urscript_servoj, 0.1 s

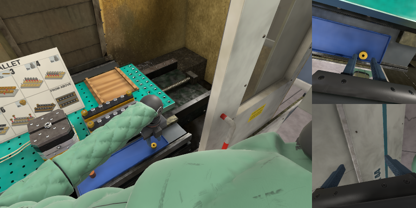R joints -28 53 -54 113 -69 -50 16, 240 -276 724, 81 8 -58, -57 -10 -81, 110. L joints 41 48 -76 116 51 -83 72, 558 178 897, 0 0 -100, 9 -100 0, 38. Torso joints 930. Base. Camera 135 370 1568, 64 -32 -70, -49 -87 -4
servoj([-0.4935, 0.9180, -0.9470, 1.9730, -1.1973, -0.8798, 0.2836]) # right
rq_move(0) # right
servoj([0.7222, 0.8353, -1.3347, 2.0253, 0.8919, -1.4444, 1.2521]) # left
rq_move(167) # left
set_torso([0.930])
set_base([0.000, 0.000, 0.0000])

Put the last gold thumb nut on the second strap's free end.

servoj([0.7201, 0.8354, -1.3355, 2.0231, 0.8899, -1.4414, 1.2509]) # left
set_base([0.000, 0.000, -0.0002])
